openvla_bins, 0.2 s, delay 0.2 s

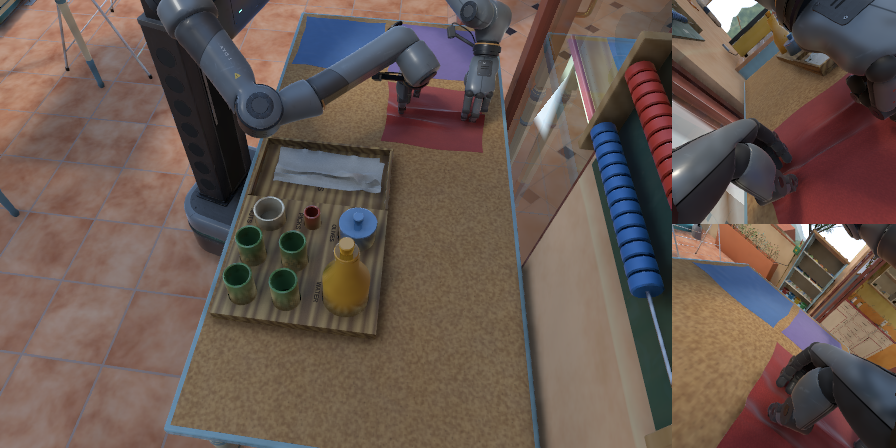R 174 -312 1226, -1 58 82, 14 -81 57, 24, tips 19 26 124, 25 66 124, 6 67 124, -13 40 67. L 336 -290 1210, 0 59 81, 14 -80 59, 17, tips 19 -33 123, 25 -67 125, 6 -67 124, -13 -40 67. Base. Camera 836, 0 -59 -81

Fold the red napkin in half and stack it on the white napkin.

128 128 128 128 128 128 64 128 128 128 128 128 128 128 128 128 128 128 128 128 128 128 128 128 128 45 128 128 128 128 128 128 128 128 128 128 128 128 128 128 128
